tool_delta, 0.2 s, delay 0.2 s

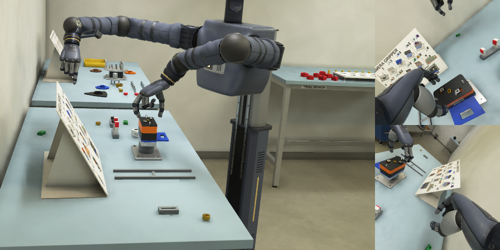R -407 402 1999, 0 100 0, 18 0 -98, 10, tips 16 29 125, 15 65 125, 7 44 74, -10 40 66, -21 39 60. L -104 477 1853, 0 100 1, 98 0 20, 64, tips 15 -7 125, 24 -86 125, 6 -86 126, -10 -40 66, -22 -39 59. Base. Camera 1490, 2 27 96, 100 -8 0

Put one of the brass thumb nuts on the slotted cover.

R499499501500500500501t500500500i500499499m500500500r500500499l500500500 L476503500500500499495t500496500i500504500m500504500r500500500l501500499 B500500500
